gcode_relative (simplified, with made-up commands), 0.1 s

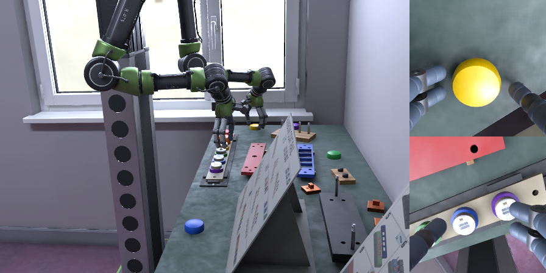R 251 -109 116, 0 0 -100, -29 -96 0, 64, tips 0 -41 146, 12 40 146, -12 40 147. L 331 427 23, 0 0 -100, -71 71 0, 63, tips 0 40 145, 12 -40 147, -12 -40 147. Base. Camera 402 -1485 557, -15 94 -29, 99 15 -5

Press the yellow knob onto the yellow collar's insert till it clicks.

T1 G91 G1 X0.0 Y0.0 Z0.0 A0.0 B0.0 C0.0 S63.9
T2 G91 G1 X0.0 Y0.0 Z0.0 A0.0 B0.0 C0.0 S63.6
